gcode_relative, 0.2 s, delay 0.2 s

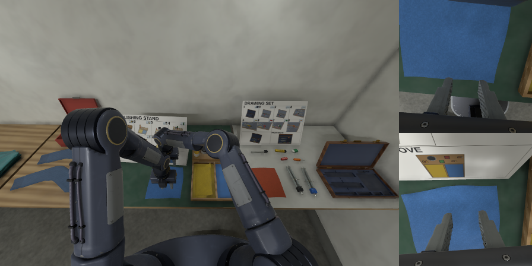R 547 125 82, 0 -1 -100, -6 -100 1, 36. L 415 132 83, 0 0 -100, -6 -100 0, 36. Base. Camera 55 -5 813, 70 -5 -71, -7 -100 0

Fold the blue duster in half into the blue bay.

T1 G91 G1 X0.8 Y7.2 Z-8.0
T2 G91 G1 X0.5 Y7.5 Z-7.3
